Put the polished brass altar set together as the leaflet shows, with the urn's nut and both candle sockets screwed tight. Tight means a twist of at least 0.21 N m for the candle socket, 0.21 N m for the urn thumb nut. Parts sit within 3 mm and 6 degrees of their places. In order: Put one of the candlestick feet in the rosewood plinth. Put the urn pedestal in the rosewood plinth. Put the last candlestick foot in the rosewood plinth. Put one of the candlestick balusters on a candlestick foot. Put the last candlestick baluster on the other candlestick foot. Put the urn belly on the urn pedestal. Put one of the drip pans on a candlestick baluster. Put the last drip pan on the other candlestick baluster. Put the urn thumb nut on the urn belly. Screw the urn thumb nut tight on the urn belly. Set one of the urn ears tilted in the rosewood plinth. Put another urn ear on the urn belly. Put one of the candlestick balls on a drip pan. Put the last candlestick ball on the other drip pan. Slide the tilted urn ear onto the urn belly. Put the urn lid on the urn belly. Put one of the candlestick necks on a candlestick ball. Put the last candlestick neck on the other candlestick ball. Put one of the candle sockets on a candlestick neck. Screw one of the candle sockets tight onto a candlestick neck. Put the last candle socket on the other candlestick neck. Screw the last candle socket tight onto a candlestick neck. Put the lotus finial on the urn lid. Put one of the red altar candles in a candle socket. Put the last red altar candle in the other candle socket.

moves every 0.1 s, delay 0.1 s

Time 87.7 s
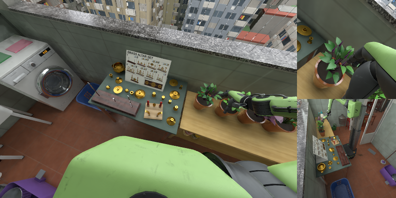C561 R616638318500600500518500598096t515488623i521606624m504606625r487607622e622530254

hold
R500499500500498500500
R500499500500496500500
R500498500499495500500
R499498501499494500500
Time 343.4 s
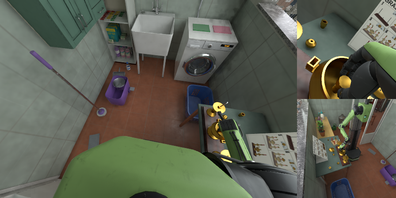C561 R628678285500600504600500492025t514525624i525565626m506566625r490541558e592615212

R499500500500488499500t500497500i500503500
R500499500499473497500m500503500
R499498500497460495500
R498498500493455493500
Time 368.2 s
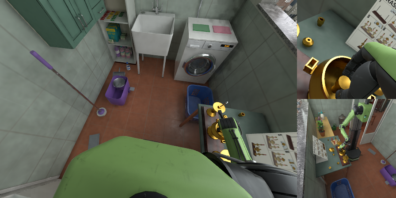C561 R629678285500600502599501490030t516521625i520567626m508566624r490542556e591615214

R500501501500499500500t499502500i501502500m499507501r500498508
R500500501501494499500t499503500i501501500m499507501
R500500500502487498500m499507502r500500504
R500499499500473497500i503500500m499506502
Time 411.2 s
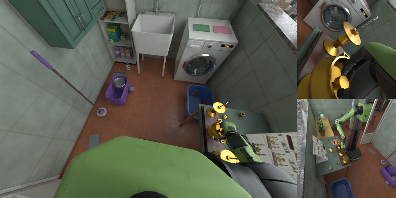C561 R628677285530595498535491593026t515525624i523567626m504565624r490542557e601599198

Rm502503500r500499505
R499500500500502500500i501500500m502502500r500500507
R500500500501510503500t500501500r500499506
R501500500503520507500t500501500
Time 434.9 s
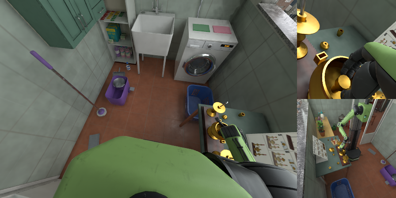C561 R628678285503600504597496525030t508524623i525569625m509570625r490540559e595609205

R500500500499498499500t505500501i499500500r500500505
R500499500498493499500
R500499500496483497500m499500501r500500502
R499499500493470494500t501500500
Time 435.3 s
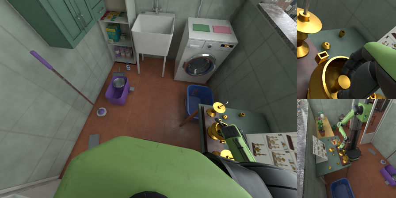C561 R628678285504600502595496532031t514523624i524570625m507570625r490540565e595609204

R498500500491464492500
R498501501492467492500
R499502501495476494500t501506500i500495500m500494500
R499501501498488497500
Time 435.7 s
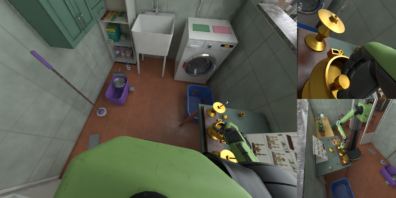C561 R628678285516599495570492571031t514523624i524570625m506570626r490540566e598604201

R500500500499497499500i500495500m500494499
Rt500500499i500500499
Rt501515496i499492498m500492497r500500499
R499500500t503532488i498484495m499485494r500500497
Rt505538483i497480493m499482491
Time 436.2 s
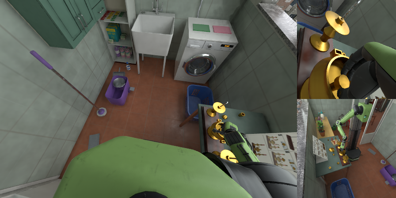C561 R629678285518598495565492576024t515527624i524567625m506565626r490540565e599603200

Rt504531488i497484495m500485493r500500497
R500499500502505502500i497483494r500500497
R501499500504516505500
R501499500506525507500t505534485i497481493m499483492r500500497
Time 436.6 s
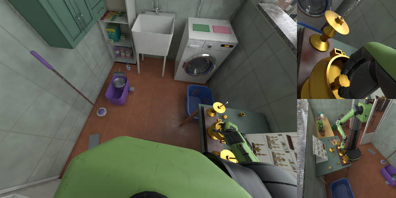C561 R628678285517598495567492574021t514529624i524566625m506564625r490540562e599603200

R501499500507529507500t507538482i497479493m498481491r500501497
R501499499507529507500t511541479i496478492m498478489
R501499498506527505500t514541479r500501498
R501499498504521504500t516541479r500501498
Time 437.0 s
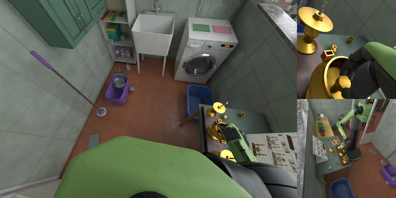C561 R628678285506600501590494543018t507530623i525563625m506564625r490541558e596607203

Rt518541478i496482492
R500500498500504500500
Rt521542478r500502499
hold
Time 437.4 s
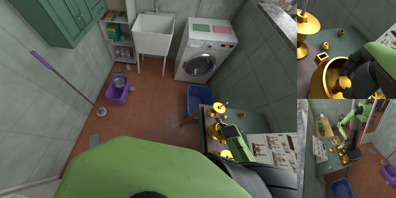C561 R629678285503600504597496525018t505530623i526562625m508564625r490542556e595609205

Rt513525492i497490497m498487495r500501500
Rt501502500i499499500m500499500r500499501
Rt499499500i500501500m500501500
Rt499498500i500502500m501503500
R499500499500500500500t500497499i500503499m500504499
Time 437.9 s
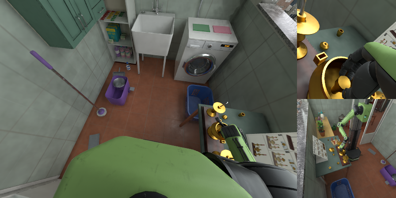C561 R629678285503600504597496524021t505528624i527564625m508565625r490542556e595609205

Rt502493500i500507500m500507500r500499502
Rt506494500i499507500m499504500r500499505
Rt507497501i497505500r500498506
R500499500500501500500t506500501i497501500m499503501r500499506
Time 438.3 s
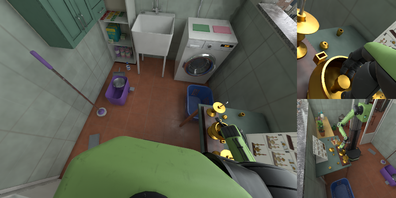C561 R629678285503600504597496524032t507523623i527570625m508569625r490541558e595609205

R500497500500503500500t504501501m499503501r500499505
R500495500500505500500m499503501
R500494500500506500500t502500500
R500494501500507500500t501500500
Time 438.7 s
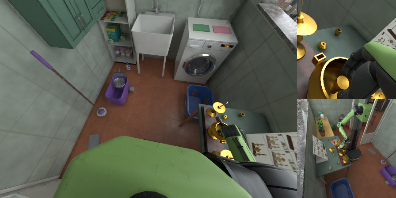C561 R629677284503600504598496521033t514523624i524571625m506571625r490540565e595609205

R500494501500508500500t501500500
R499493501500509500500m500499500
R499492500500510500500
R498489501500512500500
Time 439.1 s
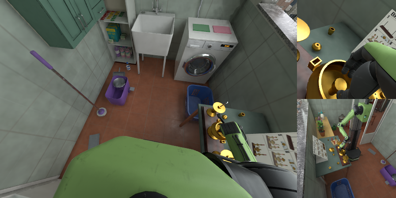C561 R629674285503600504599496509034t515523624i524571625m506572626r490540566e595610208

R495484502500514500500
R486481502500510501500
R475481503501498501500
R469484503502488502500
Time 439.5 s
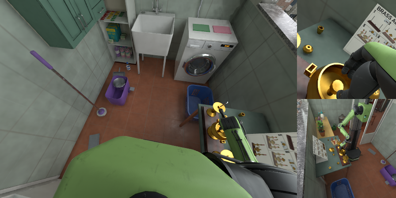C561 R626668285504600503600497492033t515523624i524571625m506571626r490540566e594612211

R470489502502483502500
R473494502502482502500
R475496502502481502500
R475497502502481501500
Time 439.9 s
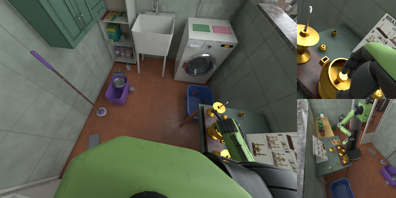C561 R614663286500600507599499513033t515523624i524571625m506571626r490540566e594611205

R474497502502481501500
R474497502502481501500
R475497502502482501500
R477497501502484501500
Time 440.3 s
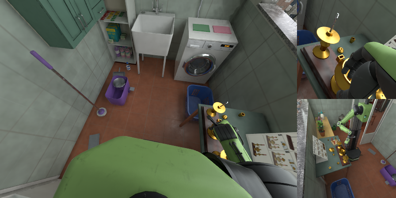C561 R603661287497600509592499540033t515523624i524571625m506571626r490540566e593608199

R480498501503486501500
R486499501502490501500
R493500500501495500500
R497500500
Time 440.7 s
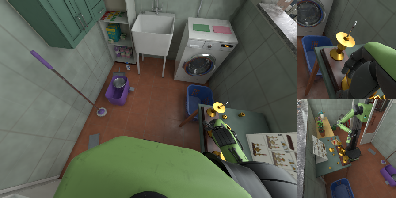C561 R596660288494599511582498557033t515523624i524571625m506571626r490540566e592606195

hold
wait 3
Rt500497501i500504502m500497498
Rt500487502i498515503m499484488
Rt500475501i496525501m499475471
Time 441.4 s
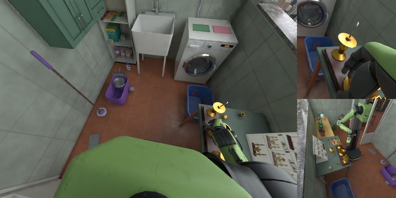C561 R595660288494599511581498559035t515521625i524573626m506569624r490540566e592606194

Rt500470498i495528497m500476460
Rt500477497i494520496m501488463
Ri495511497m501497477
hold
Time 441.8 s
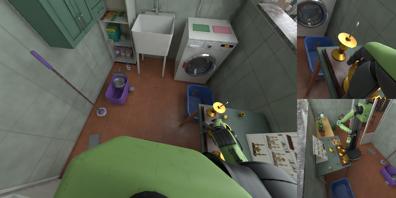C561 R595660288494599511581498559068t515491624i518604624m506543580r490540566e592606194

hold
Rm500500499
B493500495
B480500486
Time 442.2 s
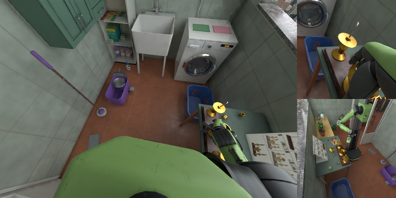C561 R595660288494599511581498559071t515488623i515606624m506543575r490540566e592606194

B464501476
B452501467
R500498494 B444502461
B441502459
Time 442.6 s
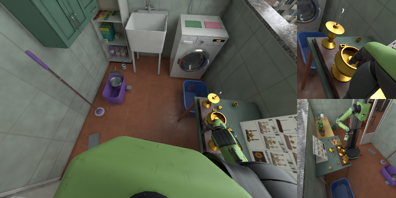C561 R595660288494599511581499558071t515488623i515606624m506543575r490540566e592606198

B443502461
B450502467
B461501474
B475501485
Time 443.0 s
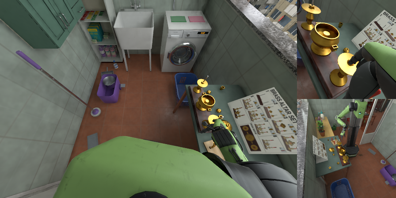C561 R595660288494599511581498558071t515488623i515606624m506543575r490540566e593606198

R499501504 B490500492
B499500489
B502500476
R500500500 B501500459
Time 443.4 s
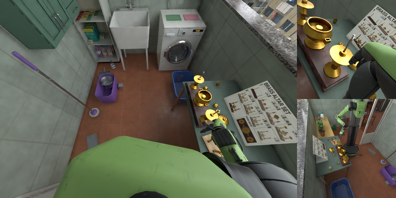C562 R595660288494599511581498559071t515488623i515606624m506543575r490540566e592606194

R500499496 B500500444
B500500434
R501500498 B500500429
B500500428
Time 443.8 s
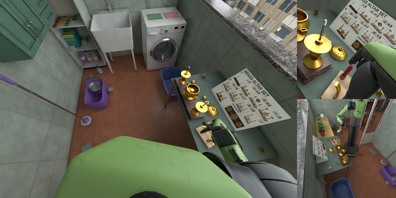C561 R595660288494599511581498558071t515488623i515606624m506543575r490540566e593606198

R500500501 B500500430
B500500437
B500500447
R499500501 B500500461
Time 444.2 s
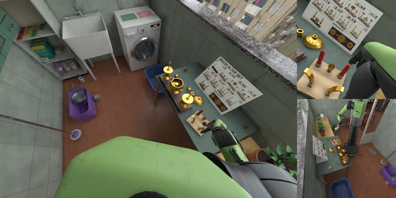C561 R595660287494599511581498558071t515488623i515606624m506543575r490540566e593605196

B500500476
R499500502
hold
hold
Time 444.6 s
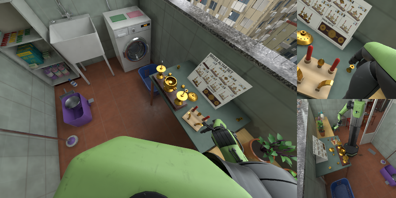C561 R595660288494599511581498559071t515488623i515606624m506543575r490540566e592606194

hold
hold
R502506507t501511502i500494502
R505512515t501516502i500488502
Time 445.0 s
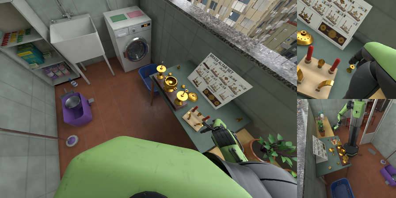C561 R595660288494599511581498559071t515488623i515606624m506543575r490540566e592606194

R507519521t500515501
R508523523500499500500t500510500i500489500
R507529519501497501500t500509499i500490499
R505531513501495501500t500512500i500490500
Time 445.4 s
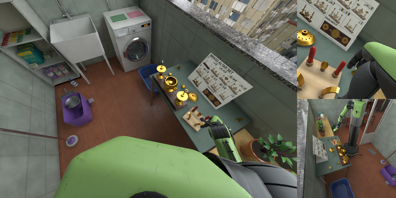C561 R598669296494599511580499559047t515505625i515591626m506543575r490540566e585615200

R503528505500495500500t500512500i500489500
R502522501500496500500t500511500i500488500
R501512500t500509500i500488500
R500504500t500501500i500496500
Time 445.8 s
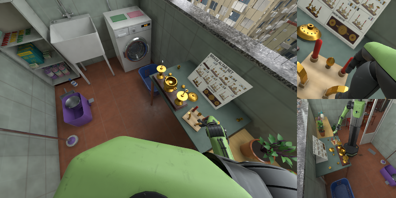C561 R599680299492599511577499564026t515519625i515577626m506543575r490540566e580619204

Rt501515496i502483496m500500498r500501498
Rt500503500i500496500m500501500r500500501
Rt501515497i501485497m500500499r500500499
R500501500t499496502i498505502m500500501r500500501
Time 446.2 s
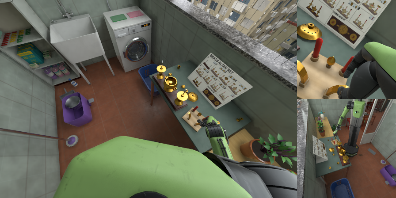C561 R599680299492599511577499564011t516528623i516566624m506544574r490540565e579620204

R500507501t499496501i499504501
R500515501500500501500r500500501
R500520500
R500520500500500501500
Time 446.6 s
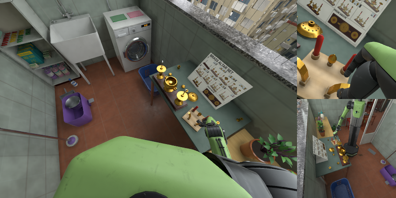C561 R599684299491599511577500564016t515525624i515569625m506543574r490540566e578621205

R500517500500500501500
R500514500
R500508500
R500502500500500500500
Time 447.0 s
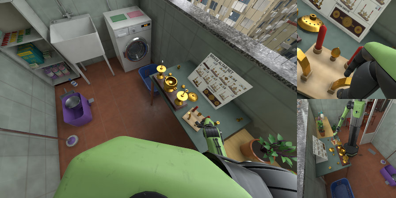C561 R599691299490599510576501565016t515525624i515569626m506543574r490540566e575623206

hold
Rt500505500i500496500
Rt500506500i500495500
Rt500506500i500495500
Rt500505500i500494500
